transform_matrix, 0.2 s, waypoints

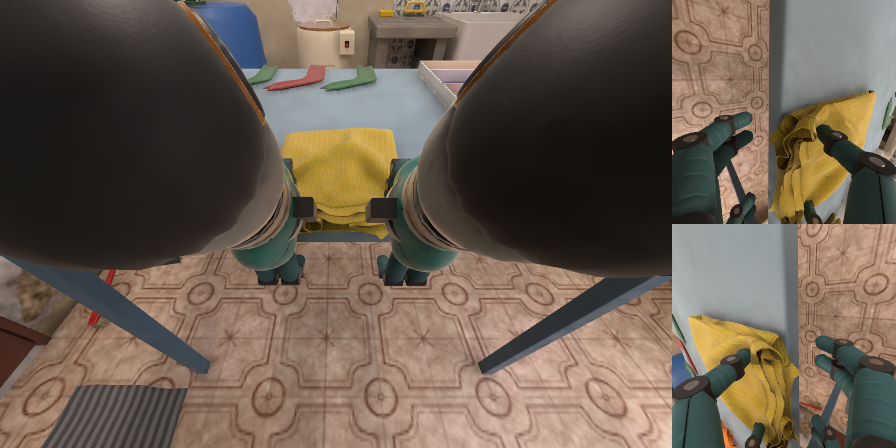R 394 -71 5, 61 0 -79, -79 0 -61, 69, tips 0 -44 146, 12 42 147, -12 42 147. L 396 57 4, 61 0 -79, 79 0 61, 70, tips 0 44 146, 12 -42 146, -12 -43 147. Base. Head 0 46. Camera 189 0 221, 70 0 -72, 0 -100 0
right matrix: -0.005 -0.790 0.613 0.394 -1.000 0.004 -0.004 -0.071 0.000 -0.613 -0.790 0.005; gripper: 0.069; thumb: 0.000 -0.044 0.146; index: 0.012 0.042 0.147; middle: -0.012 0.042 0.147
left matrix: 0.001 0.791 0.611 0.396 1.000 -0.001 0.000 0.057 0.001 0.611 -0.791 0.004; gripper: 0.070; thumb: 0.000 0.044 0.146; index: 0.012 -0.042 0.146; middle: -0.012 -0.043 0.147
base: 0.000 0.000 0.000
head: -0.002 0.800

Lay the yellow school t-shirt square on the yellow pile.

right matrix: -0.005 -0.791 0.611 0.394 -1.000 0.004 -0.004 -0.071 0.001 -0.611 -0.791 0.004; index: 0.012 0.043 0.147; middle: -0.012 0.043 0.147
left matrix: 0.001 0.792 0.611 0.393 1.000 -0.002 0.000 0.057 0.001 0.611 -0.792 0.001; thumb: 0.000 0.044 0.145; index: 0.012 -0.043 0.146
base: 0.001 0.000 0.000
